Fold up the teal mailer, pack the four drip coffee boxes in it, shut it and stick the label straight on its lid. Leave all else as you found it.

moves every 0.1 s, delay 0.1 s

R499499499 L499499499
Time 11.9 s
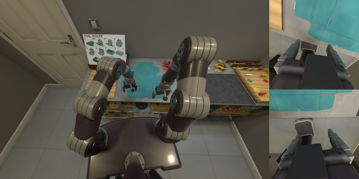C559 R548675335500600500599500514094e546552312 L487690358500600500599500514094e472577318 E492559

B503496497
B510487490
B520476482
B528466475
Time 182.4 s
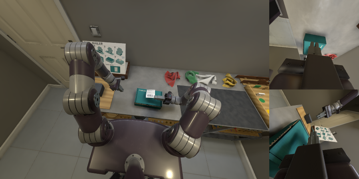C558 R539680340401500515502401514000e586615314 L477674353540591501511494599003e455561320 E506558

R503504498 L553506510500501497500
R503504498 L553507509500501498500
R503504498 L553507508500501498500
R504503498 L553508507500501497500
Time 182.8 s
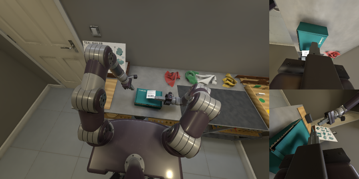C558 R541683339401500515502401514000e587617313 L500678358542591499513495599000e469566324 E506558

R504503498 L552511506500501497500
R503504499501499500500 L552513505
R501508499 L552515503500501498500
R499512499500500500500 L550517501500501497500
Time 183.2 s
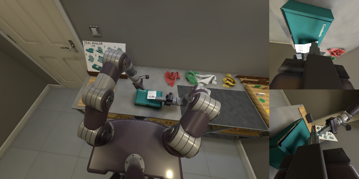C558 R542685339401500514502401514000e588620313 L523683361544590497514496599000e483576326 E506558

R498513500 L540516499500501497500
R498513499 L528513498
R498511498 L514507498500500498500
R498508498
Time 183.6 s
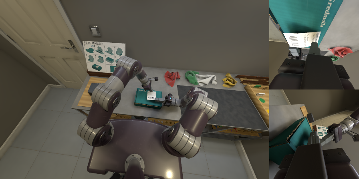C558 R542692339401499514503401514000e588626313 L539690360546589496515497599000e490584327 E506558

R499505499 L500499500
R499501499
hold
hold
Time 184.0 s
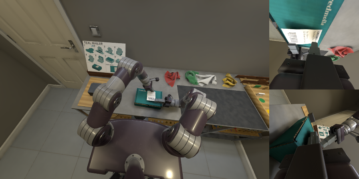C558 R542693339401500515502401514000e588628313 L539690361547588496515497599000e491584327 E506558

hold
hold
L498499499
R498499499
L498499499
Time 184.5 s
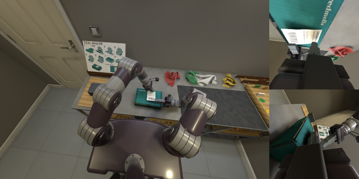C558 R542693339401500515502401514000e588628313 L539690361547588496515497599000e490584327 E506558

hold
hold
hold
L499509499
L499518499
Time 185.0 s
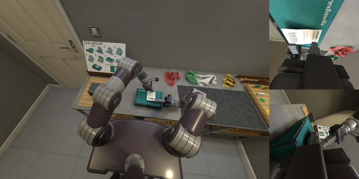C558 R542693339401500515502401514000e588627313 L539693361547588496515497599000e491585327 E506558

R499499500 L499517499
L499510500
L499506500
L498505500
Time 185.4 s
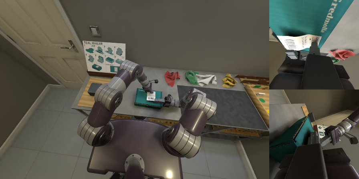C558 R542693339401500515502401514000e588627313 L539697361547588496515497599000e491589329 E506558

hold
L499505500
hold
hold
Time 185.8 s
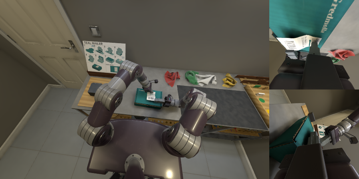C558 R542693339401500516502401514000e588627313 L539697361547588495515497599000e491590329 E506558

R499498498500499501514
R501497498500499501509
R506497497
R512498497
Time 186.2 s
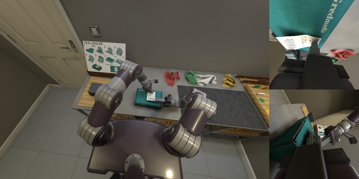C558 R543692339401500515502401514008e589627313 L539697361547588496515497599000e491590329 E506558

R516499497
R518497497
R523487497
R529475497500500500508
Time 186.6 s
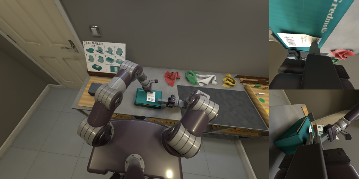C558 R554689338401499515503401514008e594626310 L539697362547588496515496599000e491590329 E506558

R530470497
R530468499500499500523 L498504498
R529467500 L498500497
R527467500500500500520 L497497494
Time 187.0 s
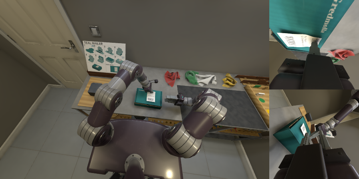C558 R566677337401500515502401514036e600616306 L539697361547588496515496599000e491590329 E506558

R521471500 L496497486
R514476500 L496498480
R507486500 L497501484
L498504493
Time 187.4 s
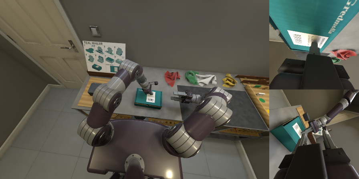C558 R573667338401500515502401514056e603609304 L538697355547588496515496599000e491587327 E506558

L499504498
L499503498
L499499497
L498496494
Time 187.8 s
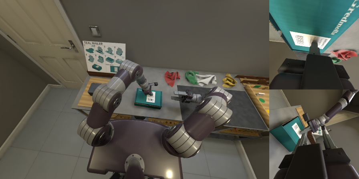C558 R573667338401500515502401514056e603610304 L538698354547588496515496599000e491587326 E506558

L497496486
L496499480
L496502485
L497504493
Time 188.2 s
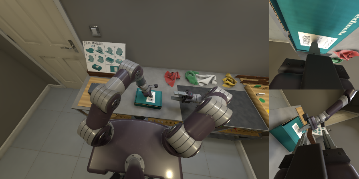C558 R573667338401500515502401514056e603610304 L537697348547588496515496599000e492585324 E506558

L499504498
hold
R499499500 L498499497
L497496494
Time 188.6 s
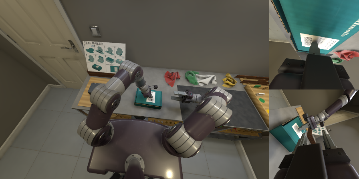C558 R573667338401500515502401514056e603610304 L536698347547588496515497599000e492585323 E506558

L497496487
L496499481
L496503484
L498504493
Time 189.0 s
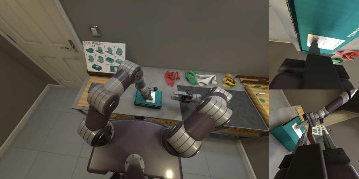C558 R573667338401500515502401514056e603610304 L535698342547588496515496599000e492583320 E506558

L500504498
hold
L499498499
L497490499
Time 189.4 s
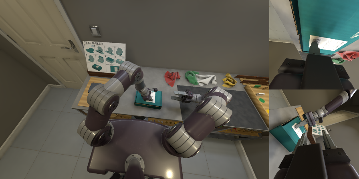C558 R573667338401500515502401514056e603610304 L535698341547588496515497599000e492583320 E506558

L488475500501500501500
L475465500502500502514
L467466499503500502506
L463471499502500502513
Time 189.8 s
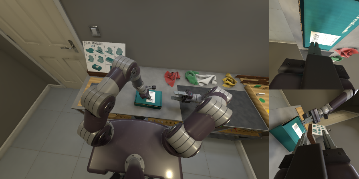C558 R573667338401500515502401514056e603610304 L526685341545589499515494599003e484571316 E506558

L461475499502500502500
L458478499502500502519
L456481499502500502500
L456483500502500503513
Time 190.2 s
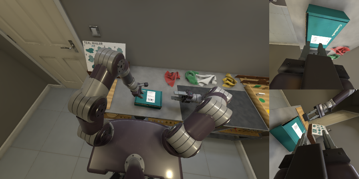C558 R573667338401500515503401514056e603610304 L509675341543590502515490598029e472560312 E506558

L455484500502500503500
L455486500502500503514
L462489500502500503500
L471492499502500502500
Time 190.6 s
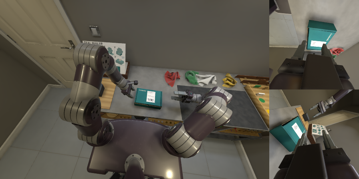C558 R573667338401500515502401514056e603610304 L491669342540591506515487598056e462554308 E506558

L484496499
L494499499
L498500499500500501500
hold
